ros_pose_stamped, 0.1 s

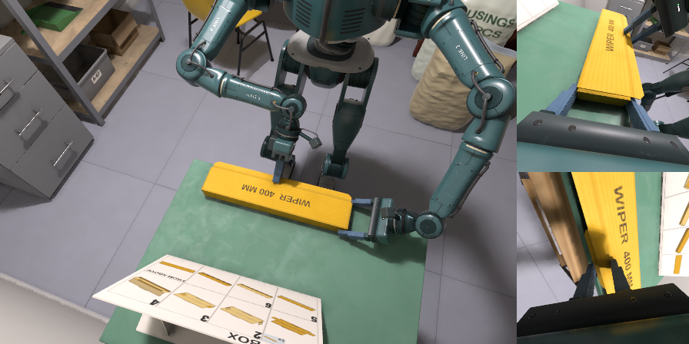R 469 -21 36, 62 -1 -79, 79 3 62, 28. L 523 197 16, 1 -87 -50, -100 -1 -1, 84. Base. Camera 906 110 871, -45 -20 -87, -34 94 -4
right_pose: {position: {x: 0.4686, y: -0.0212, z: 0.0361}, orientation: {x: 0.659, y: 0.678, z: 0.225, w: 0.236}}
right_gripper: {position: 0.0278}
left_pose: {position: {x: 0.5233, y: 0.1971, z: 0.0159}, orientation: {x: 0.615, y: -0.610, z: 0.358, w: 0.350}}
left_gripper: {position: 0.0841}
base: {forward: 0.0000, left: 0.0000, turn_left: 0.000}

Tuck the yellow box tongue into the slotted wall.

right_pose: {position: {x: 0.4714, y: -0.0220, z: 0.0335}, orientation: {x: 0.651, y: 0.669, z: 0.248, w: 0.259}}
right_gripper: {position: 0.0250}
left_pose: {position: {x: 0.5230, y: 0.1968, z: 0.0158}, orientation: {x: 0.613, y: -0.611, z: 0.357, w: 0.352}}
left_gripper: {position: 0.0829}
base: {forward: 0.0001, left: 0.0000, turn_left: 0.000}
